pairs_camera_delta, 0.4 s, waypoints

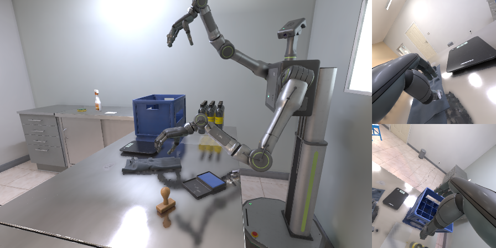R -34 -478 1085, 2 97 26, -97 -5 23, 114, tips 18 -13 147, 25 124 148, 5 125 149, -15 125 145, -33 123 122. L -115 137 966, -40 90 18, 91 36 22, 40, tips 18 -27 148, 25 -85 149, 5 -85 149, -15 -85 144, -33 -87 130. Camera 426, -1 -97 -25

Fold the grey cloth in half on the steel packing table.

R: position x=+0 y=+1 z=+0 rotation rx=+0.0 ry=+0.0 rz=+0.1 | L: position x=+26 y=+3 z=+9 rotation rx=-0.4 ry=+1.6 rz=+3.9 grip=-1 thumb thumb_x=+0 thumb_y=+0 thumb_z=+0 index index_x=+0 index_y=+0 index_z=+0 ring ring_x=+0 ring_y=+0 ring_z=+0 little little_x=+0 little_y=+0 little_z=+0
